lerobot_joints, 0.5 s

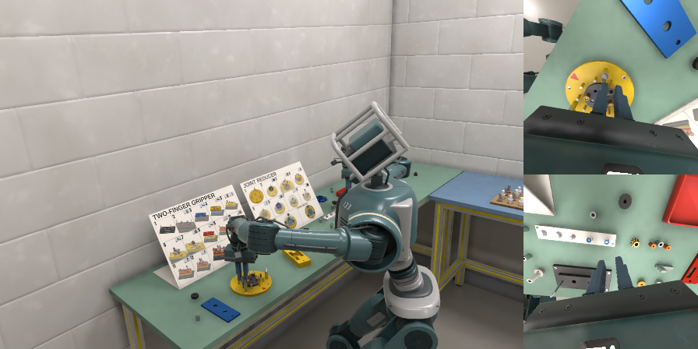R joints 90 119 -84 84 -90 96 -24, 150 -695 113, -1 1 -100, -19 -98 -1, 18. L joints 103 24 -113 90 103 -73 -29, 489 95 58, 0 0 -100, 100 -1 0, 12. Torso joints 316. Base. Camera 63 1309 861, 25 -92 -31, -97 -24 -6
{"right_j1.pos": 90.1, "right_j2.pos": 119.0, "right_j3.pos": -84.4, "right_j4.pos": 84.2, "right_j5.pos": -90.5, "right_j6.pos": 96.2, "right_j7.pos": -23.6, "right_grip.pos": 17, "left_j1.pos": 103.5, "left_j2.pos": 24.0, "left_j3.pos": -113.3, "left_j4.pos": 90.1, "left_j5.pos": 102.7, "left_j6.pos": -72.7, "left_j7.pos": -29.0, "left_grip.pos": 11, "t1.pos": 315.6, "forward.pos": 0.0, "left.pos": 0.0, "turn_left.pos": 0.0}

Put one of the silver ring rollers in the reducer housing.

{"right_j1.pos": 87.6, "right_j2.pos": 106.8, "right_j3.pos": -85.0, "right_j4.pos": 46.9, "right_j5.pos": -92.1, "right_j6.pos": 92.8, "right_j7.pos": -49.1, "right_grip.pos": 17, "left_j1.pos": 103.5, "left_j2.pos": 24.0, "left_j3.pos": -113.3, "left_j4.pos": 90.1, "left_j5.pos": 102.7, "left_j6.pos": -72.7, "left_j7.pos": -29.0, "left_grip.pos": 0, "t1.pos": 316.1, "forward.pos": 0.1, "left.pos": 0.0, "turn_left.pos": 0.0}
